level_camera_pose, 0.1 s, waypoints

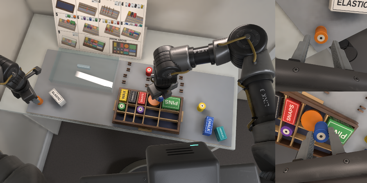R 85 998 362, 1 100 0, 88 0 47, 30. L -461 1032 370, 0 100 0, 58 0 -82, 44. Base. Camera 1113, -1 93 36, 100 1 0
R521750340501600500588500547030 L385758343500600500558500418044 B500500500

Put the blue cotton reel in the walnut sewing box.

R507749337500600500588500547026 L385758342
